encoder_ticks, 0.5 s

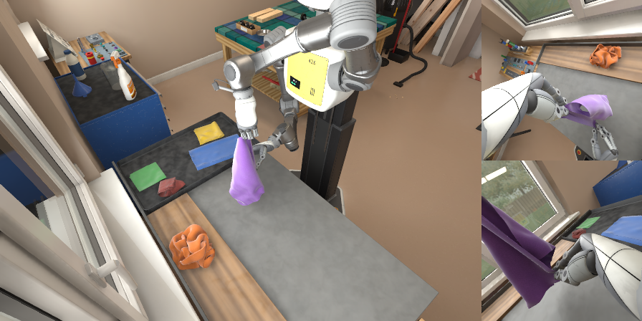R joints -15 -1 -54 107 -74 -51 143, 452 57 148, 72 61 -34, 65 -76 0, 0, tips 17 43 135, 26 52 135, 6 51 136, -12 52 131. L joints 133 49 -115 123 117 -74 135, 512 110 412, -28 -19 -94, -49 -81 31, 0, tips 18 -50 134, 25 -59 137, 6 -51 136, -11 -52 132. Torso joints 794. Base. Camera 945 738 1061, -37 -59 -72, -81 59 -7
1877,2039,1436,3266,1210,1471,3670,0,17,43,135,26,52,135,6,51,136,-12,52,131,3563,2601,743,3447,3376,1205,3589,0,18,-50,134,25,-59,137,6,-51,136,-11,-52,132,794,0,0,2048

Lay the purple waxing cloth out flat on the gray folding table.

1899,2063,1428,3304,1275,1458,3615,0,20,67,126,22,42,131,6,45,132,-12,52,131,3561,2607,740,3442,3373,1202,3580,1,20,-68,126,23,-43,131,6,-45,132,-11,-52,132,793,0,0,2048
